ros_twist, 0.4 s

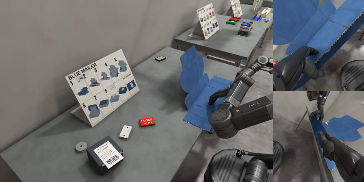R 281 -245 788, 15 31 -94, 40 85 34, 0, tips 55 104 74, 29 143 97, 5 40 64, -10 38 59, -24 37 54. L 312 55 807, -18 4 -98, -97 18 19, 76, tips 19 -13 124, 21 -104 125, 4 -103 124, -13 -107 122, -28 -104 102. Base. Camera 198 1049 1550, 48 -64 -60, -79 -61 1

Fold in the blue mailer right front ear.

right_twist: {linear: {x: 0.054, y: -0.039, z: -0.005}, angular: {x: -0.07, y: 0.02, z: 0.19}}
right_gripper: {position: 0.000}
right_thumb: {thumb_x: 0.000, thumb_y: 0.000, thumb_z: 0.000}
right_index: {index_x: 0.000, index_y: 0.000, index_z: 0.000}
right_middle: {middle_x: 0.000, middle_y: 0.000, middle_z: 0.000}
right_ring: {ring_x: 0.000, ring_y: 0.000, ring_z: 0.000}
right_little: {little_x: 0.000, little_y: 0.000, little_z: 0.000}
left_twist: {linear: {x: 0.000, y: 0.000, z: 0.000}, angular: {x: 0.00, y: 0.00, z: 0.00}}
left_gripper: {position: 0.078}
left_thumb: {thumb_x: 0.000, thumb_y: 0.000, thumb_z: 0.000}
left_index: {index_x: 0.000, index_y: 0.000, index_z: 0.000}
left_middle: {middle_x: 0.000, middle_y: 0.000, middle_z: 0.000}
left_ring: {ring_x: 0.000, ring_y: 0.000, ring_z: 0.000}
left_little: {little_x: 0.000, little_y: 0.000, little_z: 0.000}
cmd_vel: {linear: {x: 0.000, y: 0.000}, angular: {z: 0.000}}
